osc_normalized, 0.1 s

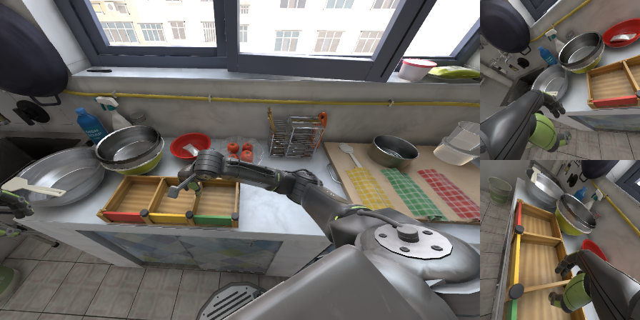R 472 -17 120, 0 1 -100, 90 45 1, 37, tips 15 21 125, 24 73 125, 6 74 126, -10 40 66, -21 39 59. L 464 373 242, 0 0 -100, -100 -3 0, 34, tips 15 -22 125, 24 -71 126, 6 -71 126, -10 -40 66, -21 -39 60. Base. Head -25 45. Camera 96 -32 613, 64 -30 -71, -42 -91 0

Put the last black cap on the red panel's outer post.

[-0.015, -0.126, -0.003, 0.004, -0.003, -0.084, 0.22, 0.000, 0.000, 0.000, 0.000, 0.000, 0.000, 0.000, 0.000, 0.000, 0.000, 0.000, 0.000, 0.000, 0.000, 0.000, 0.000, 0.000, 0.000, 0.000, 0.000, 0.000, 0.29, 0.000, 0.000, 0.000, 0.000, 0.000, 0.000, 0.000, 0.000, 0.000, 0.000, 0.000, 0.000, 0.000, 0.000, 0.000, 0.000, 0.000, 0.000, 0.000, 0.000]
